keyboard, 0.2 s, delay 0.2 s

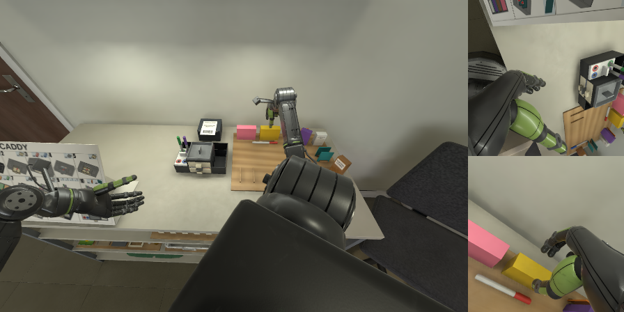R 181 498 700, 2 100 4, 2 -4 100, 48, tips 14 15 125, 24 78 125, 6 78 125, -10 40 66, -21 39 60. L -300 438 274, 83 20 52, 28 -96 -8, 96, tips 15 12 123, 21 -106 124, 4 -106 125, -13 -107 122, -28 -104 102. Base. Head -58 47. Camera 621, 0 73 68, 100 0 0

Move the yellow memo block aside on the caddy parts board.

R> d1 s1
